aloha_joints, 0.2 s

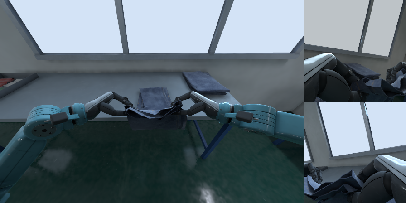R joints 87 70 -84 134 45 -11 96, 447 -77 232, -5 89 -46, 94 20 29, 3, tips 12 39 124, 19 55 125, 4 58 125. L joints 32 43 -16 137 67 -49 56, 445 77 234, -2 -89 -46, -94 17 -29, 1, tips 15 -35 125, 21 -50 125, 9 -52 127. Torso joints 227. Base. Head 0 40. Camera 187 0 490, 77 0 -64, 0 -100 0
[0.562, 0.756, -0.281, 2.383, 1.169, -0.850, 0.982, 0.02, 0.015, -0.035, 0.125, 0.021, -0.050, 0.125, 0.009, -0.052, 0.127, 1.520, 1.224, -1.473, 2.346, 0.778, -0.194, 1.681, 0.03, 0.012, 0.039, 0.124, 0.019, 0.055, 0.125, 0.004, 0.058, 0.125, 0.227, 0.000, 0.000, 0.000, 0.000, 0.699]

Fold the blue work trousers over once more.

[0.645, 0.747, -0.293, 2.342, 1.198, -0.909, 1.037, 0.00, 0.019, -0.068, 0.110, 0.019, -0.033, 0.116, 0.005, -0.039, 0.120, 1.760, 1.191, -1.670, 2.284, 1.028, -0.163, 1.553, 0.00, 0.018, 0.066, 0.111, 0.020, 0.039, 0.118, 0.005, 0.049, 0.121, 0.227, 0.000, 0.000, 0.000, 0.000, 0.699]
